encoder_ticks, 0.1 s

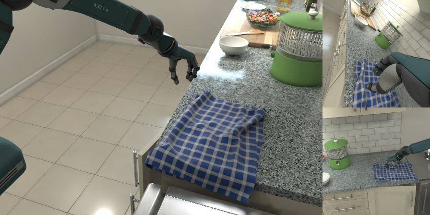R joints 41 28 91 19 0, 560 -415 1054, 6 -5 -100, 75 -66 8, 32, tips 15 23 124, 21 71 125, 4 71 125. Torso joints 631. Camera -310 -640 1523, 79 27 -55, 33 -94 1
2515,2371,3086,2264,2052,32,15,23,124,21,71,125,4,71,125,631

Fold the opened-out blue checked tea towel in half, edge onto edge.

2534,2464,2979,2291,2051,24,16,31,122,21,66,124,4,68,124,631
